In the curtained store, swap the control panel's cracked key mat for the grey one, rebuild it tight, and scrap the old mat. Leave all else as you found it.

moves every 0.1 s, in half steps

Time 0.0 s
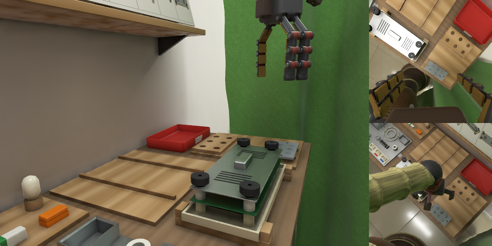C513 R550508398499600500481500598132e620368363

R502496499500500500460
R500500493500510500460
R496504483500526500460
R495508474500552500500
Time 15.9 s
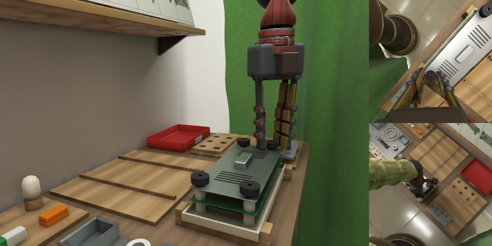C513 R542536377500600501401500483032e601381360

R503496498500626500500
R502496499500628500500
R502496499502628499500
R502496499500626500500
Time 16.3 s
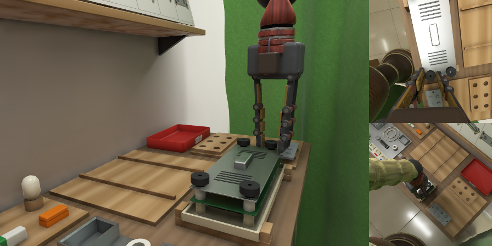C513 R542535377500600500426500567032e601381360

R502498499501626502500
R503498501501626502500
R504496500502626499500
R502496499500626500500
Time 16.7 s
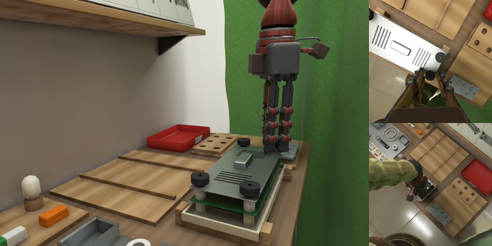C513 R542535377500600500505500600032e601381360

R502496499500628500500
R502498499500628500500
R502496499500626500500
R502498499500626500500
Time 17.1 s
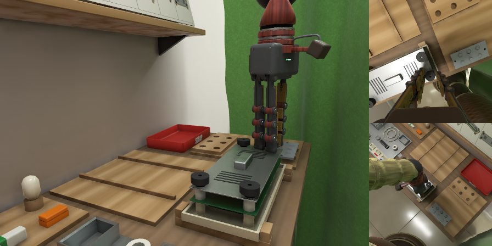C513 R542535377500600500582500558032e601381360

R503496498500626500500
R503496498501626502500
R502496499503626501500
R502498499502626499500
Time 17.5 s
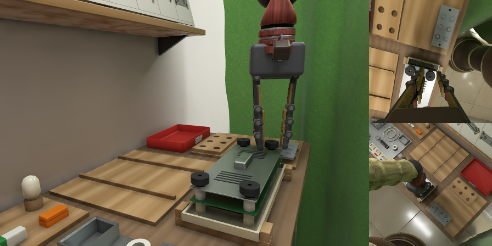C513 R542535377500600500596501472032e601381360

R502498499500618500500
R503496501500578500500
R504496500
hold
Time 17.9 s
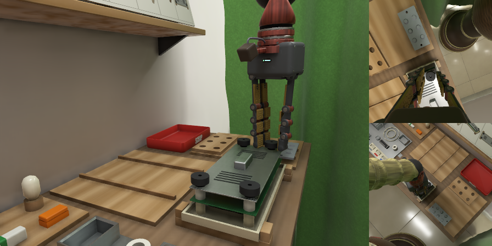C513 R542535377500600500566500425032e601381360

hold
R502496499501498502490
R502496499501496502500
R502498499500488500500
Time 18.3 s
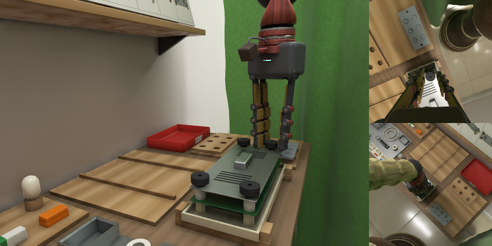C513 R542535377500600500567501426032e601381360

R502498499500472500500
R502496499500434500500
R502496499500398500500
R503496501500378500500
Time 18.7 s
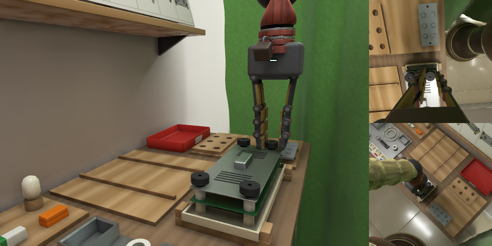C513 R542536377500600501592500460025e601381360

R503496501498374501497
R503496501499372498500
R502496499499372498500
R502496499500374500500
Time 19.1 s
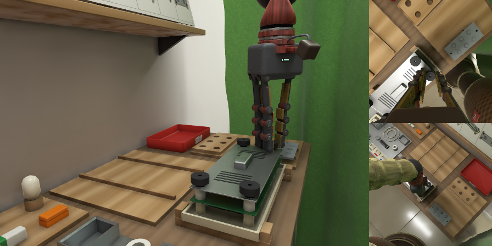C513 R542536377500600500588500547025e601381360

R502496499500374500500
R503496498500374500500
R503496498499372498500
R503496498499372498500
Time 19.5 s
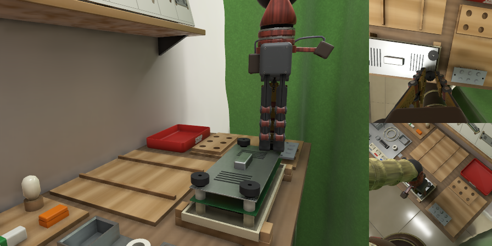C513 R542535377500600500518500598024e601381360

R504496500500374500500
R504496500500374500500
R504496500499374498500
R504496500499372498500
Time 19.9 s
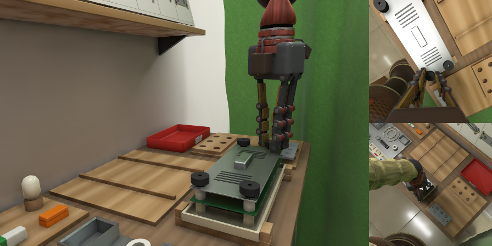C513 R542535377500600500435499576024e601381360

R504496500500374500500
R504496500500374500500
R504496500500374500500
R504496500499372498500
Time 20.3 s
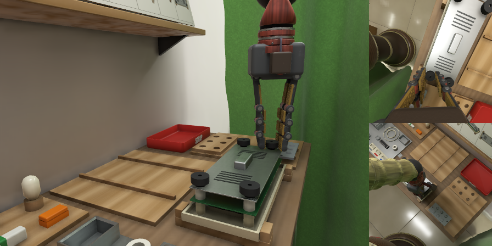C513 R542535377499600500400499496024e601381360

R504496500500372500500
R506496501500374500500
R506496501500382500500
R506496501502422499500
